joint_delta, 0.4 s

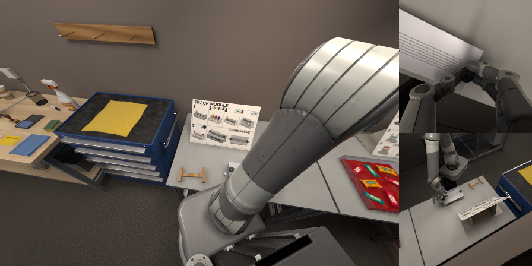R joints 64 9 -11 142 -5 34 10, 144 -314 85, 0 0 -100, -11 -99 0, 19, tips 0 -20 175, 30 10 175, 0 23 178, -30 94 177. Torso joints 774. Base. Camera 11 130 787, 59 -21 -78, -34 -94 0

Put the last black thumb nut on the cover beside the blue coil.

R415502426502520503952485t500517493i500497499m500473489r500500500 B500500500
